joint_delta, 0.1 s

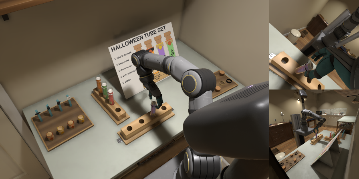R joints 35 38 36 84 -19 102 -172, 412 -86 157, 1 -1 -100, -100 5 -1, 44, tips 13 11 105, 20 67 106, 6 68 106. Torso joints 593. Base. Camera -75 363 960, 55 -38 -74, -57 -82 0

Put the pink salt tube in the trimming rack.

R499507509436547548578500t500500500i500500500m500499500 T499 B500500500
